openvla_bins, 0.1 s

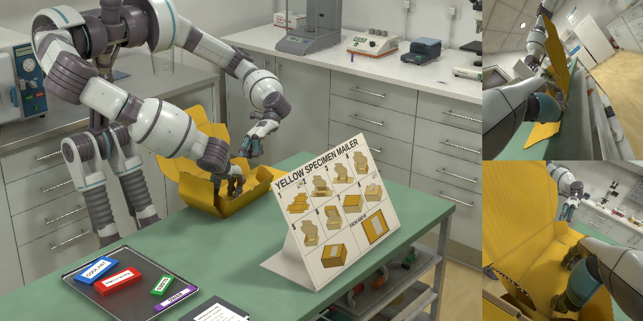R -55 121 2111, -10 85 52, 56 -38 73, 73, tips 22 12 153, 30 105 155, 7 105 153. L 49 14 2366, -6 100 -1, 45 3 89, 0, tips 45 -96 117, 40 -136 149, 7 -50 80. Base. Camera 1905, -2 -91 -42

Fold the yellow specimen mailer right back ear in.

128 128 128 128 128 128 158 128 128 128 128 128 128 128 128 128 131 129 124 128 129 129 0 128 128 128 128 128 128 128 128 128 128 128 128
